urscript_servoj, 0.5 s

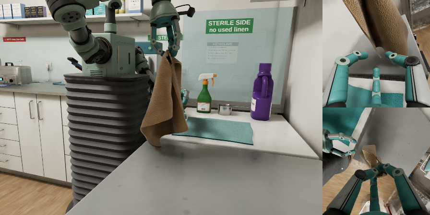R joints 130 64 -104 103 -125 124 -97, 469 -411 1165, 26 -9 -96, -1 -100 9, 7, tips 0 5 144, 7 9 148, -18 2 143. L joints 40 -9 -57 92 44 -49 104, 478 -312 968, 36 -90 -24, -93 -37 0, 47, tips 0 32 147, 27 -16 146, -27 -16 146. Torso joints 357. Camera 655 -1090 1142, -29 93 -21, 95 30 2
servoj([2.2748, 1.1162, -1.8078, 1.7906, -2.1842, 2.1690, -1.6936]) # right
rq_move(242) # right
set_thumb([0.000, 0.005, 0.144]) # right
set_index([0.007, 0.009, 0.148]) # right
set_middle([-0.018, 0.002, 0.143]) # right
servoj([0.7009, -0.1491, -0.9958, 1.6054, 0.7717, -0.8514, 1.8164]) # left
rq_move(171) # left
set_thumb([0.000, 0.032, 0.147]) # left
set_index([0.027, -0.016, 0.146]) # left
set_middle([-0.027, -0.016, 0.146]) # left
set_torso([0.357])

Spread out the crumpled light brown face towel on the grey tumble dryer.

rq_move(225) # right
set_thumb([0.000, 0.021, 0.132]) # right
set_index([-0.020, -0.012, 0.124]) # right
set_middle([0.004, -0.003, 0.131]) # right
set_middle([-0.028, -0.016, 0.147]) # left
